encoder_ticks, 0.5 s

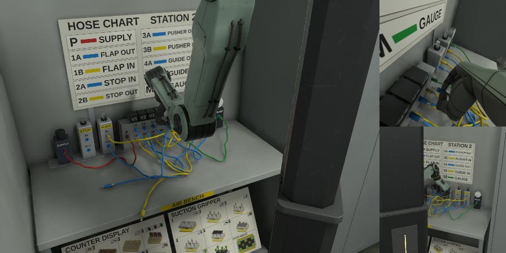R joints 49 17 82 -21 -84 92, 421 -473 111, 38 0 -93, -67 -69 -27, 0, tips 22 44 128, 24 68 131, 8 54 76, -14 52 67. Torso joints 823. Base. Camera -57 642 733, 28 -84 -46, -95 -32 0
2606,2236,2981,1813,1095,3098,0,22,44,128,24,68,131,8,54,76,-14,52,67,823,0,0,2048

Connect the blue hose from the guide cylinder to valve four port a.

2605,2241,2924,1809,1145,3119,0,27,68,113,30,44,113,8,54,76,-13,51,67,823,0,0,2048
